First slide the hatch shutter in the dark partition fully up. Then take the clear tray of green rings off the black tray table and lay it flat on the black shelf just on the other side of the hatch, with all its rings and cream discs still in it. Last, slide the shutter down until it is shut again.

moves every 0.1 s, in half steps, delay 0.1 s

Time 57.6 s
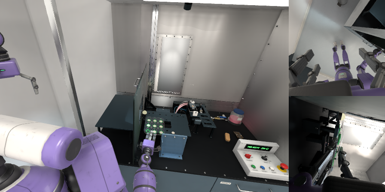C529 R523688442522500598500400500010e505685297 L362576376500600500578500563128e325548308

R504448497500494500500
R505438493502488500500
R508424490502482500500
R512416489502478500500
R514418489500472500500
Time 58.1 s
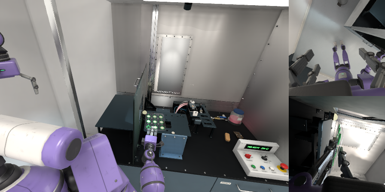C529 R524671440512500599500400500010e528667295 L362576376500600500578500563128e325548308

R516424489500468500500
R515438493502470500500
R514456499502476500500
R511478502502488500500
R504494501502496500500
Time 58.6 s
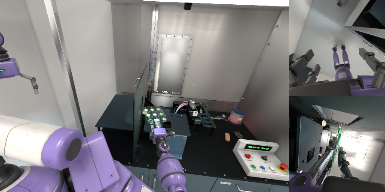C529 R528655438487500599500400500010e541650293 L362576376500600500578500563128e325548308

hold
hold
R507488503500492500500
R514478507500480500500
R519474512500472500500
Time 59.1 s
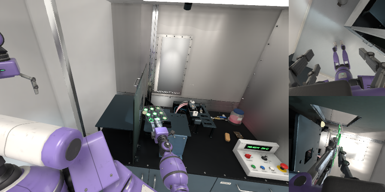C529 R529653439483500599500400500010e542649294 L362576376500600500578500563128e325548308

R524476516500470500500
R524478519500468500500
R525480521502466500500
R523482524502466500500
R524486526500468500500
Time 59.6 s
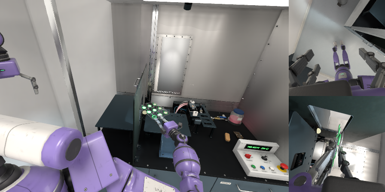C529 R535647443454500589500400500010e549641305 L362576376500600500578500563128e325548308

R522490528500468500500
R519494531500466500500
R516498536500466500500
R511500541500468500500
R491502547500468500500
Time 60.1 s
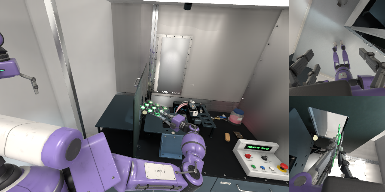C529 R541644451428500569500400500010e550636332 L362576376500600500578500563128e325548308

R468502554500470500500
R444500557500476498500
R427498552500484498500
R418500546500492500500
R414500540500496500500
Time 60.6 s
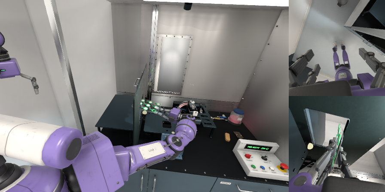C529 R531644464413500549500400500010e540632364 L362576376500600500578500563128e325548308

R414502536500498498500
R413508534500496498500
R413518532499494496500
R414526528497492495500
R417536523496488491500
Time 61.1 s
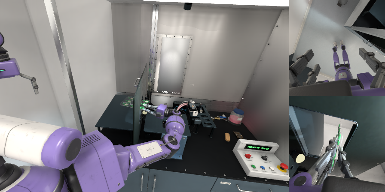C529 R508646475410502544498400500010e536635368 L362576376500600500578500563128e325548308

R422544520498486488500
R432548516498484488500
R443546512498484488500
R469528507498492492500
R490508502499498496500
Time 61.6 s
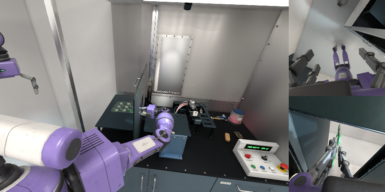C529 R487658480406513531487401502010e525637380 L362576376500600500578500563128e325548308

hold
R502498498
hold
R496504501
R484520503499494496500
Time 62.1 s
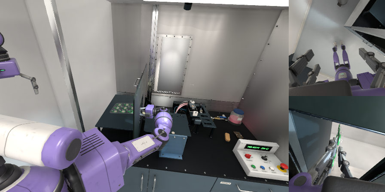C529 R487658480406514531486401502010e525637380 L362576376500600500578500563128e325548308

R472534504498488492500
R470534504498488492500
R476530501498490492500
R487524499
R496518499
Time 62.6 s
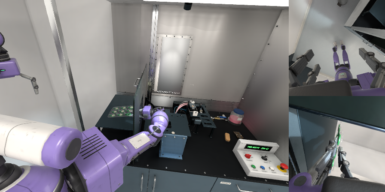C529 R480667481405520522480402502010e516637388 L362576376500600500578500563128e325548308

R500518500
R500516500500500498514
R500510500500500490509
R500504500499500484518
R500502500498500480500
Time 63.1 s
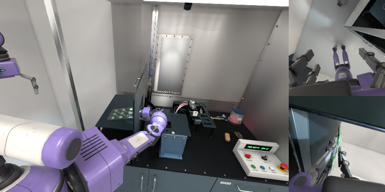C529 R480670481405523522477403502011e516638388 L362576376500600500578500563128e325548308

R500504500497500478500
R498500500499500478500
R498502500500500480512
R498502500497500478500
R496504501497500476500
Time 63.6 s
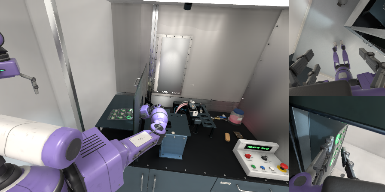C529 R480671481412542521458409504032e522632385 L362576376500600500578500563128e325548308

R496502501499500476500e514478497
R498504498497500476500
R500504500497500476500
R504506501499500476500
R512504498499500484500
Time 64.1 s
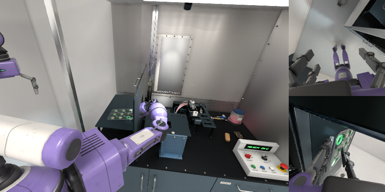C529 R479672481423561520439421506032e525624385 L362576376500600500578500563128e325548308

R520500498
R530500498
R536500497
R542500495
R542500495
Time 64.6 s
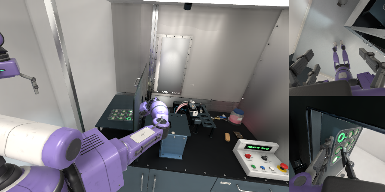C529 R486673480428566519433426507032e527621384 L362576376500600500578500563128e325548308

R528500498
hold
hold
hold
R488502500
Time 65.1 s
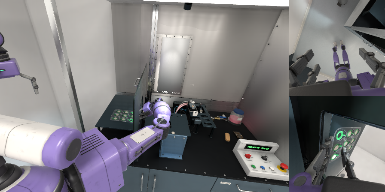C529 R491673480428566520433426507032e527621384 L362576376500600500578500563128e325548308

R476504501
R472504502
R472502504
R472500504
R472500504
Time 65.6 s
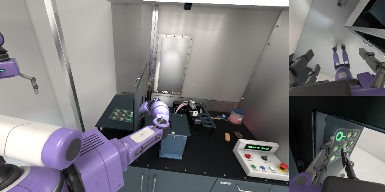C529 R486673480428567519433426507031e526621385 L362576376500600500578500563128e325548308

R474500501
R474500501
R484502501
hold
hold
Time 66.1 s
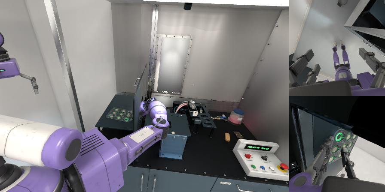C529 R479673481428567519433426507031e526621385 L362576376500600500578500563128e325548308

R532496495
R565490489
R583476479501500506500
R587466468503500514500
R580450461506500521500
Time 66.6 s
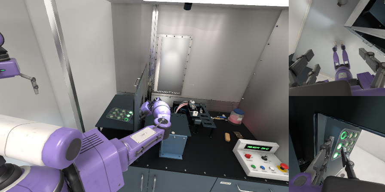C529 R491671478427565520435425506032e529620382 L362576376500600500578500563128e325548308

R567434458512500528500
R550420455515500532500
R538418449517502533500
R533436434515504532500
R535464413510502531500
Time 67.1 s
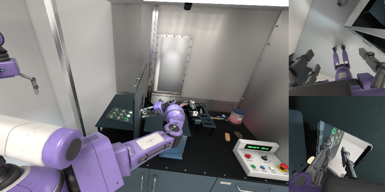C529 R507652466414543527455411498032e541619368 L362576376500600500578500563128e325548308

R533488401506502527500
R525508397503502524500
R517520394500502518500
R513524395499502516500
R507524394499502516500e506540392
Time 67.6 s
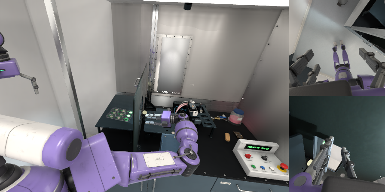C529 R515650440408522533475403494032e551628338 L362576376500600500578500563128e325548309

R498526394497502515504e498540392
R492524393497502513500e494530393
R486520393497504513500
R478516394499504513500
R472512395499504515503
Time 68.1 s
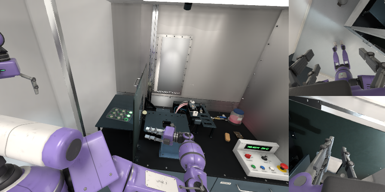C529 R515656411408511537487401497032e551637308 L362576376500600500578500563128e325548309

R464510397499506515497
R453508402499510515500
R440506410499514515500
R430506421499518516500
R416510442499522516500
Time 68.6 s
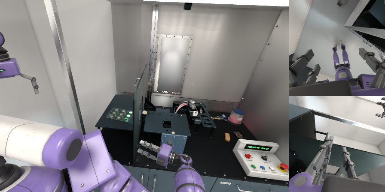C529 R504659385411500546499400498033e540640276 L363576376500600500578500563128e325548309

R407516466497528517500
R405524497493530518500
R409532523492530518500
R412540541489528517500
R422544545488524513500
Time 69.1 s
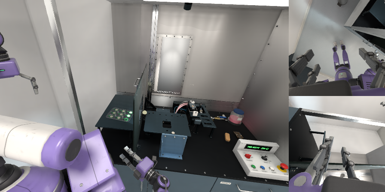C529 R480664379427489568515401500033e517650256 L362576376500600500578500563128e325548309

R451528529491514506500
hold
R500502500
R500500500500500500500
hold
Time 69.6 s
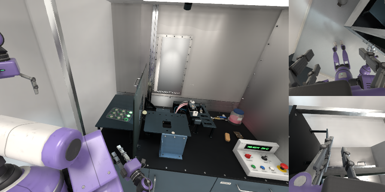C529 R469670385436489576521402504033e510657256 L362576376500600500578500563128e325548309

hold
R467514527495510505500
R434528557490522510500
R419524572490528510500
R424514577491530508504
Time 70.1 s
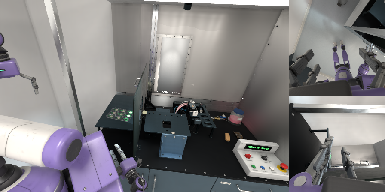C529 R462673391443490582525403505033e506663259 L363576376500600500578500563128e325548309

R436500583493530506500
R447488589493530504500
R461476596495532503500
R474466599496532501504
R488458599496532501497
